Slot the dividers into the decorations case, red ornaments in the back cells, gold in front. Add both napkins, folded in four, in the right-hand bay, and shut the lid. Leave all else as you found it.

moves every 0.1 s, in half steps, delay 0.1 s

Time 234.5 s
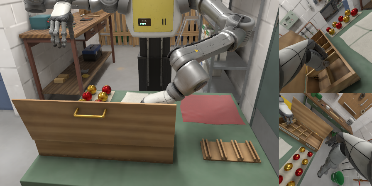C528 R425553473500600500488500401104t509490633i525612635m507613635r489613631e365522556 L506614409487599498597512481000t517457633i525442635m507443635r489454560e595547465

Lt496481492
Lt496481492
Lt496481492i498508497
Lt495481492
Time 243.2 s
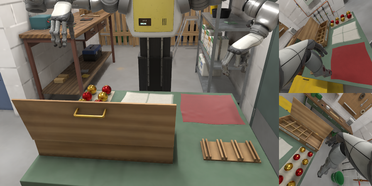C528 R426553473500600500488500401104t509490633i525612635m507613635r489613631e365522556 L592583450499600499594501535066t512490634i526408636m507408635r489456571e666505524

hold
L501498503
hold
Rm500499500
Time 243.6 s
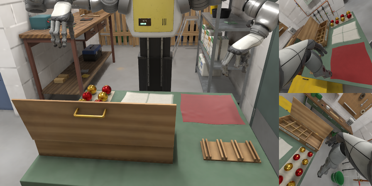C528 R426553473500600500488500401104t509490633i525612635m507613635r489613631e365522556 L592584450500600500594500535068t512491634i526407636m507407635r489456571e666505524

Ri497500500m499484499r500491501
Ri494500500m498457486r499460495
Ri493500499m499441461r500434467
Ri494500499m501453449r500443446
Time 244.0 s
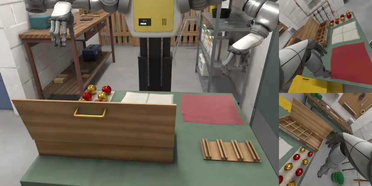C528 R426553473500600500488500401097t509490633i522612635m505594633r488600632e365522556 L592584450500600500594500535068t512491634i526407636m507407635r489456571e666505524

Rm502478460r502471451
Rm501495481r501494473
Rr501501490
Rr500501495
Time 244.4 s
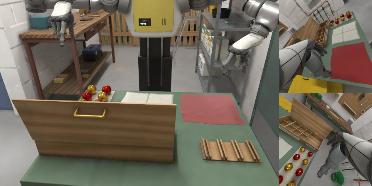C528 R426553473500600500488500401074t509490633i516612634m507548582r489543577e365522556 L592584450500600500594500535068t512491634i526407636m507407635r489456571e666505524

Rr500501497
R505500504502500496500
R514502507503502490500
R526506510503506479500e501506498
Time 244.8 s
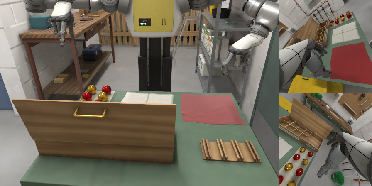C528 R426553474502600501488501401074t509490633i516612634m506547581r489544572e365523556 L592584450500600500594500535068t512491634i526407636m507407635r489456571e666505524

R541510516506510470500e499502502 Le498502495
R554510522511514459500e501500503
R565506527516520448500e501506503
R573500528522526440500e500510504
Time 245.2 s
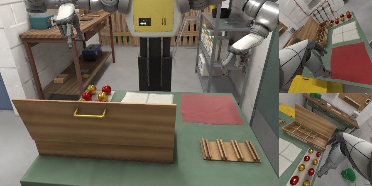C528 R437555477526596506481511403074t509490633i516612634m506547581r489544572e365523557 L592584450500600500594500535068t512491634i526407636m507407635r489456571e666505524

R581494530529532430500e498516504
R585482530537538423500e497514505
R584470527547546416500e498512508 Le498500495
R576460521556552412500e498514508
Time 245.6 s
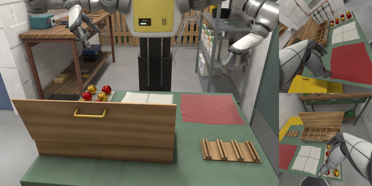C528 R456552483572569512472545415074t509490633i516612634m506547581r489544572e365524558 L592584450500600500594500535068t512491634i526407636m507407635r489456571e666505523

R564450511568560406500e499518511
R548442497580564403500e499518511
R530442479592568402500e499518511
R509446462603572401500e499516511
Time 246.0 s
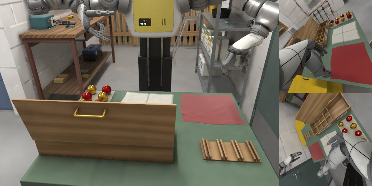C528 R470539483599506492491592463074t509490633i516612634m506547581r489544572e365527561 L592583450500600500594500535068t512491634i526407636m507407635r489456571e666505524

R493448450609570399500e498514513
R479452443603566401500e499508515 Le499500497
R462466435598566407500e498498514
R446496432599566414500e499498515 Le500500496
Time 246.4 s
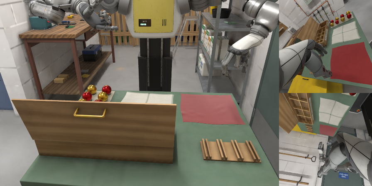C528 R466527469570471435555580524074t509490633i516612634m506547581r489544572e364526564 L592583450500600500594501535068t512491634i526407636m507407635r489456571e666504524

R436534436602566418500e499502515 Le500506496
R427564445604566423500e498496514
R424596464605566431500
R427618485603566439500
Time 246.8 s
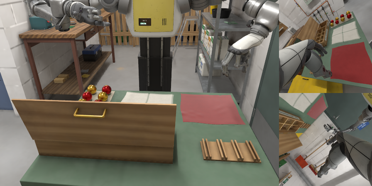C528 R450538454522509403596514523074t509490633i516612634m506547581r489544572e364525567 L592584450500600500594500535068t512491634i526407636m507407635r489456571e666505523

R436630509599566446500e499496511 Le499500497
R445634531596562453500e499496511 Le499500497
R455634552592558460500e497492510
R466622566585552467500e498494508
